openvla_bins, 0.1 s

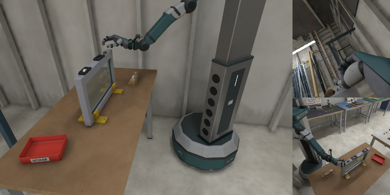R -235 -317 1109, -69 48 -54, -70 -64 32, 24, tips 15 27 124, 21 67 125, 4 66 126. Base. Camera 1343, -2 -85 -53

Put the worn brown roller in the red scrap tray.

128 128 128 128 128 128 57 128 129 128 128 127 128 128 127 128 128 128 128
